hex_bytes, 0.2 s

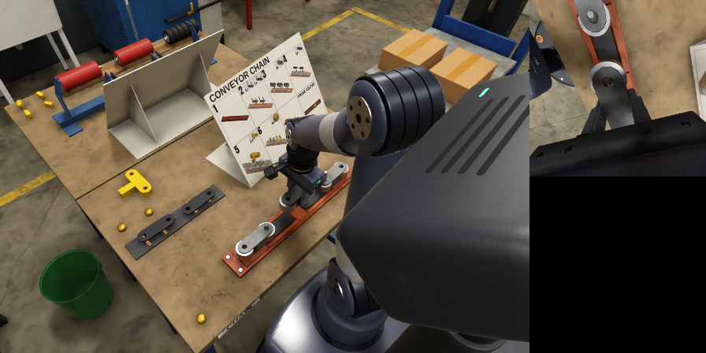R 86 769 576, 0 100 0, -69 0 72, 35. Base. Camera 858, 0 77 64, 100 0 0

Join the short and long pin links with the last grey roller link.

80080185C800800800FFF800800800
